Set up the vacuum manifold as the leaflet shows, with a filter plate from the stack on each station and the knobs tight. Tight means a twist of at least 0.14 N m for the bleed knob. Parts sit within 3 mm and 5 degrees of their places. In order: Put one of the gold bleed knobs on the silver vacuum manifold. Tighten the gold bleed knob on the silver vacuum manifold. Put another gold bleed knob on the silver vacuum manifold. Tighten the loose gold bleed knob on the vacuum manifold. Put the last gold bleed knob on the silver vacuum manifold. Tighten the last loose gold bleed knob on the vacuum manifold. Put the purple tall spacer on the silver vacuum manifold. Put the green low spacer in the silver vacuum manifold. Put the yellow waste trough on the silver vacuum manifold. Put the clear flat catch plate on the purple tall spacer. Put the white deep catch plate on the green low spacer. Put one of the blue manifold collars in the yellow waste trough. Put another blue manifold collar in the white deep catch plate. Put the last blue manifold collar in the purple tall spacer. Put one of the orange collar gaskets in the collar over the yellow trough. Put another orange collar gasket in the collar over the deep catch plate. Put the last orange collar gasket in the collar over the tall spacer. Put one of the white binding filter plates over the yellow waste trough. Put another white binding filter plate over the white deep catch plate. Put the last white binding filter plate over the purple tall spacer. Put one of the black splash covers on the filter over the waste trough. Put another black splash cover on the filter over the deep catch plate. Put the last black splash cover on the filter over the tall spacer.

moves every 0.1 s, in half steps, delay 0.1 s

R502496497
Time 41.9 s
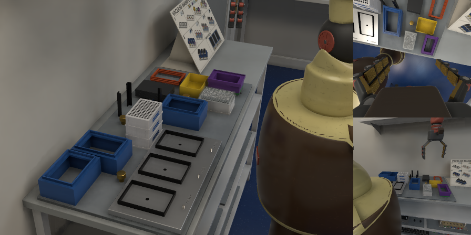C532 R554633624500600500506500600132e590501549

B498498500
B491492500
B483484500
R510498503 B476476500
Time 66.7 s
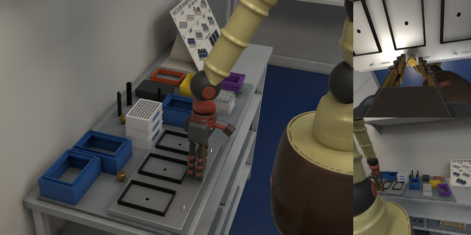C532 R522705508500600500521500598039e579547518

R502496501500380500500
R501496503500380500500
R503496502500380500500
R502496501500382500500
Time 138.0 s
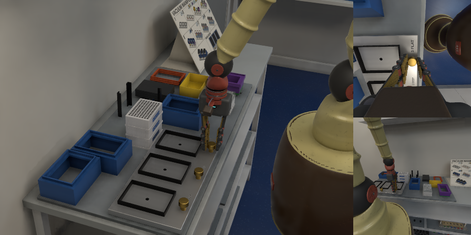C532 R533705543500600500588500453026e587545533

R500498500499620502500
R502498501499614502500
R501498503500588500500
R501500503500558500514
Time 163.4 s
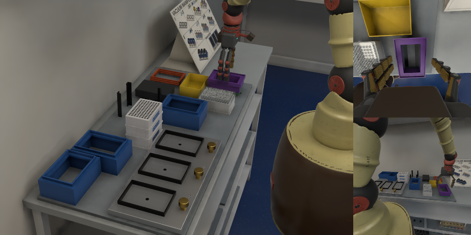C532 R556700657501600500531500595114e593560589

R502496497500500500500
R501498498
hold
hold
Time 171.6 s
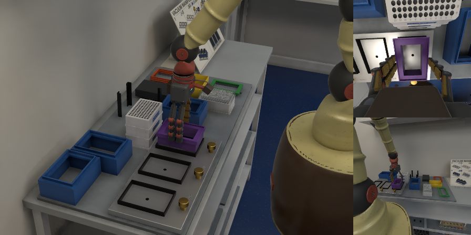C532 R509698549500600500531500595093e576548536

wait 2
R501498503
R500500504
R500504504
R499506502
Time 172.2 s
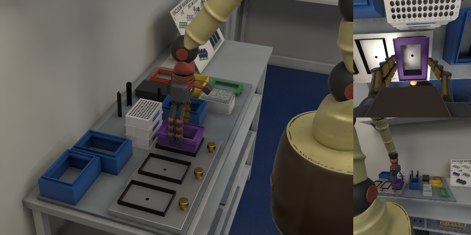C532 R509698550500600500531500595093e576548537

R502510501
R503512499
R502510501
R502506501
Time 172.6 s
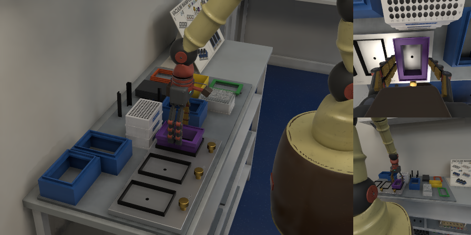C532 R509701550500600500531500595093e574550537

R502502501
hold
hold
hold
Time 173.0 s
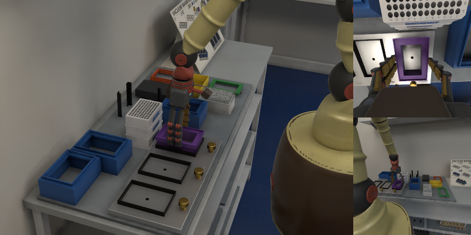C532 R508702550500600500531500595093e573550537

R502496501500500500514
R502496501500500500512
hold
hold
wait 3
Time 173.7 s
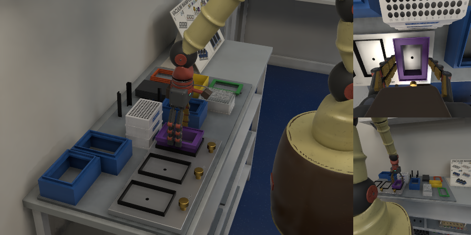C532 R508702550500600500531500595096e573550537

hold
hold
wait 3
R503490502
R503480502
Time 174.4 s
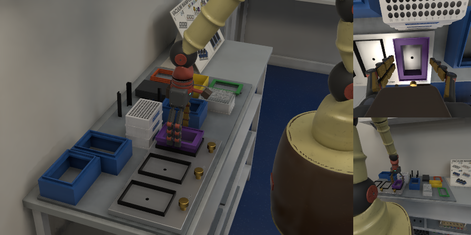C532 R508702550500600500531500595105e573550537

R507466511
R511460521500500500497
R518466536
R524478549
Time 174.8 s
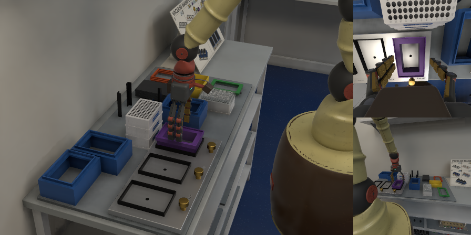C532 R510696552500600500531500595105e579547538

R531490565500500500507
R534492579
R542494590
R545492597
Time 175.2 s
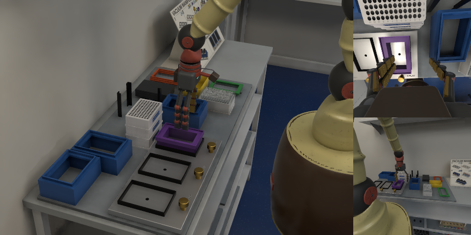C532 R516694566499600499531501595102e583546544

R546490602
R545488604
R545488604
R546488602
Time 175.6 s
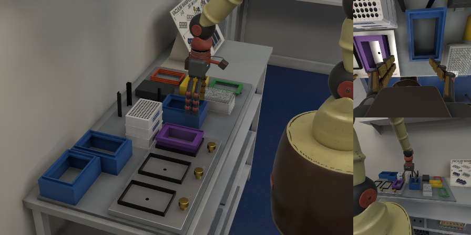C532 R525692587499600499531501595102e587545552

R549488606
R549488606
R547490605
R543492603
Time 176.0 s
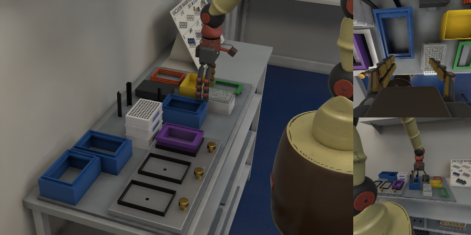C532 R534691608499600499531501595102e590547561

R544490601
R546490602
R544492601
R544498598
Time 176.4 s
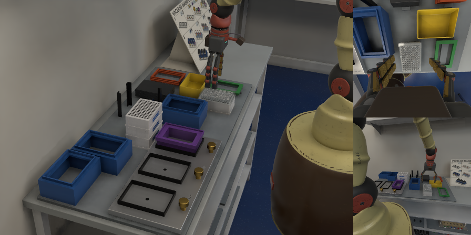C532 R543690629499600499531501595102e593549571

R542514593
R541534583
R537556571
R530566560
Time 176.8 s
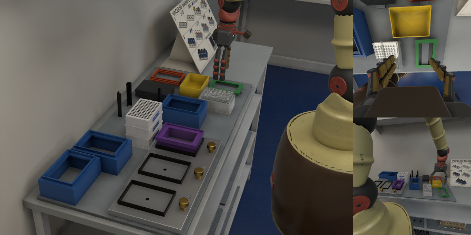C532 R552694647499600499531501595102e593556583

R521566543
R515556530
R510538515
R506522506
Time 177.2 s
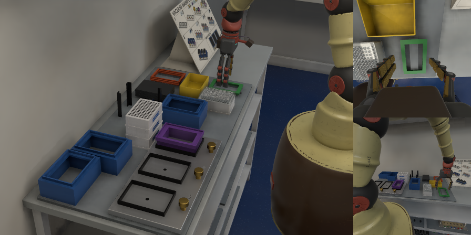C532 R556707656500600499531501595102e592564592

R503508499
hold
hold
hold
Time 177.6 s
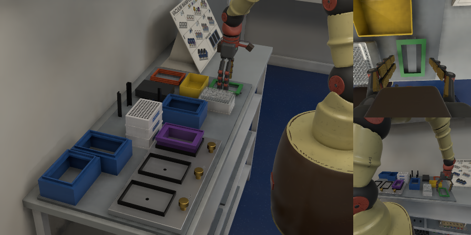C532 R556710656500600500531500595102e592565592

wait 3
R500496496
hold
hold
R502496497
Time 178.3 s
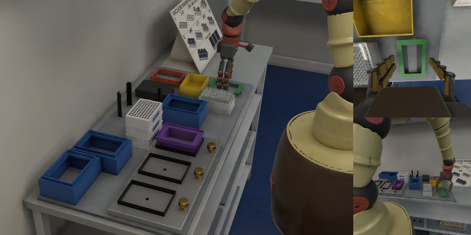C532 R556710656500600500531500595102e591565592

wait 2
R505500499
R507506500
R507508500
R504504500
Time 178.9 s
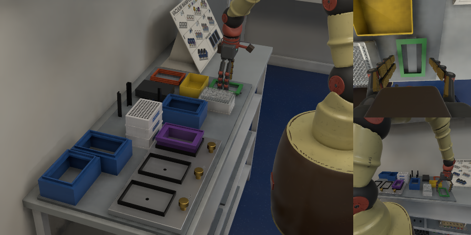C532 R557711656500600500531500595102e592565593

hold
hold
R502496497500500500476
hold
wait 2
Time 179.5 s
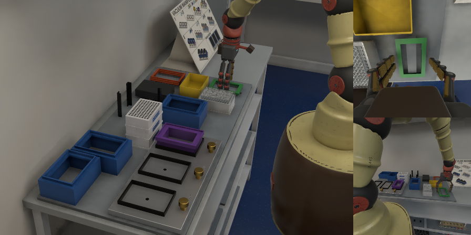C532 R557711656500600500531500595102e592566593

hold
hold
hold
hold
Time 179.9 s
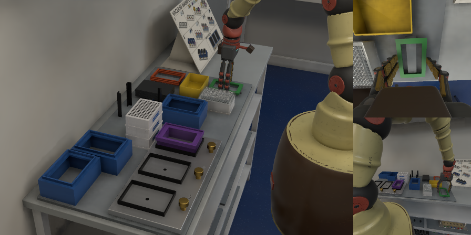C532 R557711656500600500531500595085e592566593

hold
hold
R501496498
R501488498
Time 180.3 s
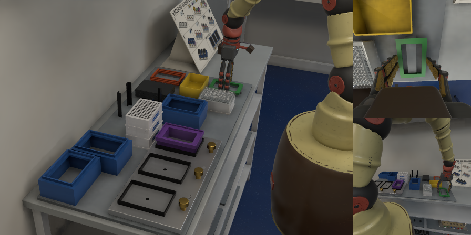C532 R557711656500600500531500595085e592566593

R501478498
R503460499
R504450498
R503454499
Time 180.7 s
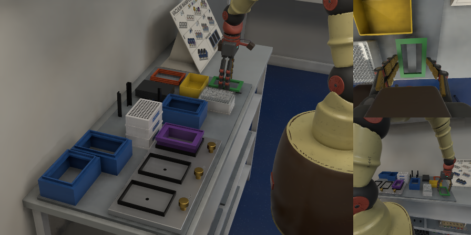C532 R557705656500600500531500595085e593562590

R501470498
R501486498
hold
hold
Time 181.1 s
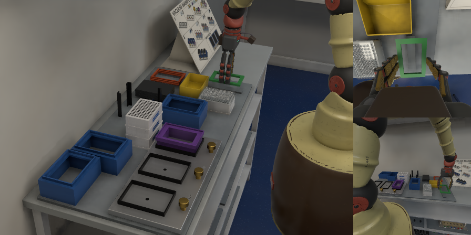C532 R557702656500600500531500595085e594561589

R500486493
R496474484
R489456468
R485448451
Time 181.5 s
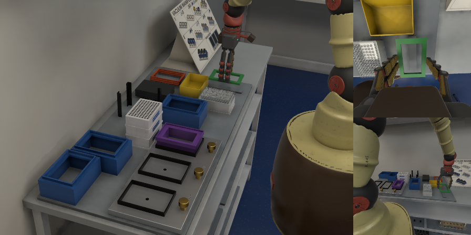C532 R556698654500600500531500595085e594558586

R480452437
R474466422
R468484409
R461494398
